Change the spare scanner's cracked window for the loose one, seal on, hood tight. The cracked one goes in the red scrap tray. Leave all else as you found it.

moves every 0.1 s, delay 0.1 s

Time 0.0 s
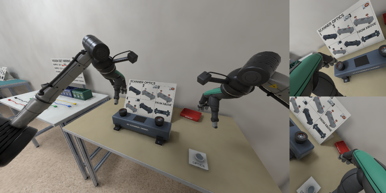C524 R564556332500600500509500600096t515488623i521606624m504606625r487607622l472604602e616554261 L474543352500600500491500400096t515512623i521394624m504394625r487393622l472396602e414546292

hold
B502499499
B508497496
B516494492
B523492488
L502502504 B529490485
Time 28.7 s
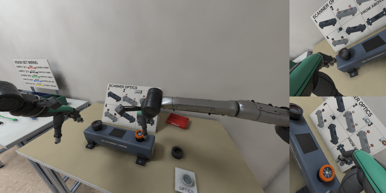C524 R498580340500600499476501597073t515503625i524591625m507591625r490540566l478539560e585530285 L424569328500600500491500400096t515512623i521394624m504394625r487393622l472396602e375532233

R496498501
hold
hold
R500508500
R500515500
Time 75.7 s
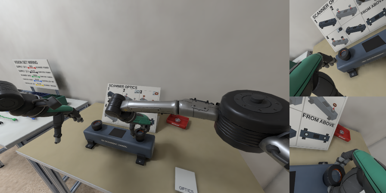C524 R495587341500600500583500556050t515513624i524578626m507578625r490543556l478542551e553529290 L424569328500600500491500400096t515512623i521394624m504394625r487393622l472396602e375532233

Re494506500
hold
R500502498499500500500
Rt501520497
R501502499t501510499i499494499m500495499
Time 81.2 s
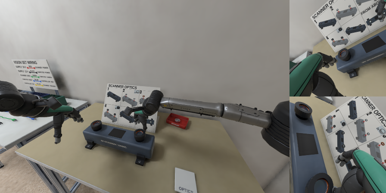C524 R495587350500600500450500586064t506511623i524590626m506589626r490540566l478539559e580534287 L423569328500600500491500400096t515512623i521394624m504394625r487393622l472396602e375532232

R486501479500489500500t504487499
R480501485500489500500t506494500
R477500490500490500500t507504501
R476499498500490500500t506509502
R475498507500489500500t504511502
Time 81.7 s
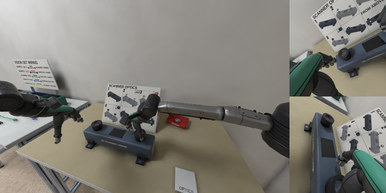C524 R487588342500600500434500575079t513495623i524590626m506589626r490540566l478539559e581535287 L424569328500600500491500400096t515512623i521394624m504394625r487393622l472396602e375532233

R479499516500489500500t501511501
R487500524500489500500t498512501
R491500519500492500500t496509500
R490500506t493506500
R493500486t496501500
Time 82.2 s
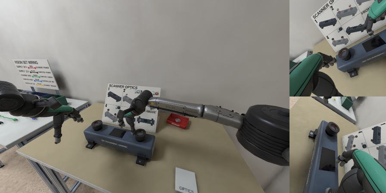C524 R479587349501600500423501563067t518507625i524590626m506589626r490540566l478539559e570538290 L424569328500600500491500400096t515512623i521394624m504394625r487393622l472396602e376532233

R504499469t499497500
R520499465t500496500
R534500473t501496500
R540500492
R540501511
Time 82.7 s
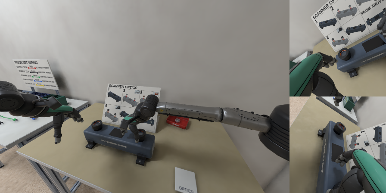C524 R486588336500600501422500563069t515505625i524590626m506589626r490540566l478539559e581536288 L424569328500600500491500400096t515512623i521394624m504394625r487393622l472396602e375532233

R529500516
R514500509
hold
hold
Rt500499500i500502500
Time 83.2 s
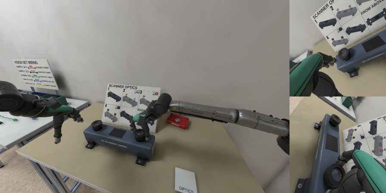C524 R496588340500600500422500563070t515504625i524590626m506589626r490540566l478539559e589537284 L424569328500600500491500400096t515512623i521394624m504394625r487393622l472396602e375532233

Rt500503500i500497500m500495500
Ri500498500
Rm500495500
Rt500503500i500498500m500495500
Rt500503500m500495500
Rt500503500i500497500m500495500
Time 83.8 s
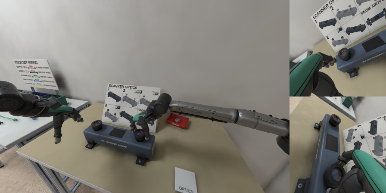C524 R496588340500600500422500563063t515507625i524588626m506583626r490540566l478539559e589537284 L424569328500600500491500400096t515512623i521394624m504394625r487393622l472396602e375532233

Rt500503500i500497500m500500499
Rt500504500
Ri500497500
Rt500504499i500496499
Rt499504499
Rt499504500i500501500
Rt500509500i500496500m500496500
R500499500t502525496i499487499m500488498r500500497l501501498
Rt504538488i498479497m500480495
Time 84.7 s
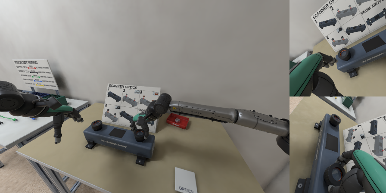C524 R496588340500600500422500563053t515515625i524583625m506582625r490540566l478539559e589537284 L424569328500600500491500400096t515512623i521394624m504394625r487393622l472396602e375532233

Rt504540486i498478496m500479494r500500497l501500497
R500499500500507501500t504542485i498477495m500478493r500500497l500500498
R499499499500517501500l500500498
R499499499500525500500m499478494r500500497l500500498
R500499499500527499500r500500497l501501498
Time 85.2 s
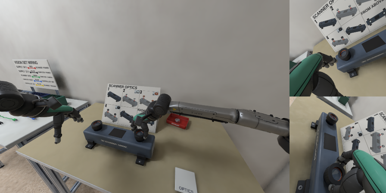C524 R496588340499600500429500571049t514517624i524581625m507581625r490540561l479540556e589536284 L424569328500600500491500400096t515512623i521394624m504394625r487393622l472396602e375532233

R500499500500527500500
R500499500500528500500t508542485r500501498l500501498
R500499500500528500500
R500499500500528500500
R500499500500523500500t510542485r499501498l500501498
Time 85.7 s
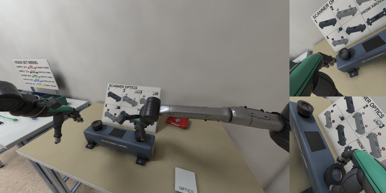C524 R495588340500600500466500594049t512517624i525580625m506581625r490541558l479541553e583533286 L424569328500600500491500400096t515512623i521394624m504394625r487393622l472396602e375532233

R500499500501516499500
R501500500500499500500
Rt513542485m499477493r500502499
hold
hold
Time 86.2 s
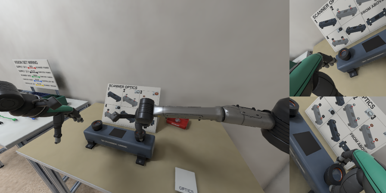C524 R495588340499600500486500599049t513517624i525580625m506581625r490542556l478542551e580532287 L424569328500600500491500400096t515512623i521394624m504394625r487393622l472396602e375532233

hold
R500499499t510539488i497480496m499480494
R500499499500500500500t505519497i498491499m499491498
R500500499500499500500t500499500i500501500m500499500
Rt500499500m500501500
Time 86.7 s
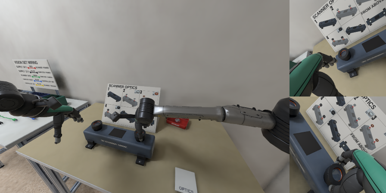C524 R495588340499600500485500599050t513516625i525580625m507581625r490543555l478542551e580532287 L424569328500600500491500400096t515512623i521394624m504394625r487393622l472396602e375532233

R500500499500499500500t500499500i500501500m500501500
R500498499t501499500i500502500m500502500
R500490500500499500500t501497500i500503500m500503500
R501480500t501490499i499509500m500509500r500498504l500498504
R505471497t501486500i499513500m500513500r500499503l500499503
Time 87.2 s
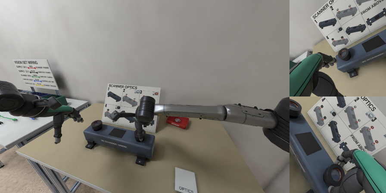C524 R495585340499600500483500599058t514512625i525585625m507585625r490543556l478542551e581531287 L424569328500600500491500400096t515512623i521394624m504394625r487393622l472396602e375532233

R512467491500501500500t501490500i499509500m500509500r500498506l501498506
R523466481500502500500i499502500m500502500l500500503
R534470471t501500500i500497500m499497500l500500503
R539477466500501500500i500497500r500500502l500500502
R538485466500502499500r500500502
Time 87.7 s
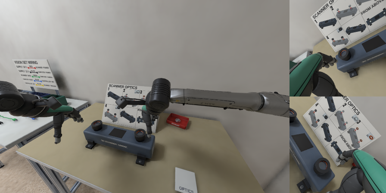C524 R506569331499600500485500599078t515501624i524593625m506594625r490541562l478540557e590524282 L424569328500600500491500400096t515512623i521394624m504394625r487393622l472396602e375532233

R531492472m500499500r500500502
R522497479r500500502l501500501
R512499489r500500502
hold
Rl500499501
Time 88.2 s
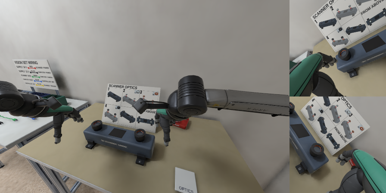C524 R518566320500600501486499599076t515501624i524592625m506593625r490540566l479540559e604524272 L424569328500600500491500400096t515512623i521394624m504394625r487393622l472396602e375532233

R500500500
hold
hold
hold
hold
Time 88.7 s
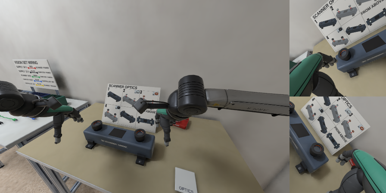C524 R518566320500600500486500599076t515501624i524592625m506593625r490540566l479539560e604524272 L424569328500600500491500400096t515512623i521394624m504394625r487393622l472396602e375532233

hold
hold
hold
hold
hold
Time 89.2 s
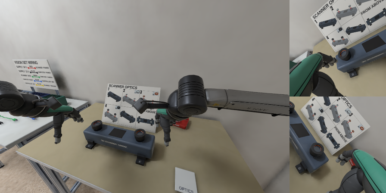C524 R518566320500600500486500599076t515501624i524592625m506593625r490540566l479539560e604523272 L424569328500600500491500400096t515512623i521394624m504394625r487393622l472396602e375532233

done
